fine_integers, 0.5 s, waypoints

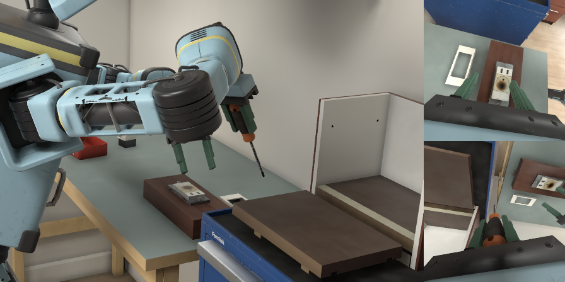R 469 -210 294, 44 9 -89, -52 84 -17, 33. L 447 20 120, 12 -58 -81, -98 -19 -1, 69. Base. Camera -88 -1563 728, 32 90 -31, 95 -32 5
46923,-20996,29407,-7757,25586,-583,3269,44719,1951,11974,20526,-16988,6752,6876,0,0,0

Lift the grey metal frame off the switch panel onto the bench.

47133,-21746,29481,-7504,25575,-625,0,42039,434,11637,20575,-17117,6527,7175,-6,-1,1
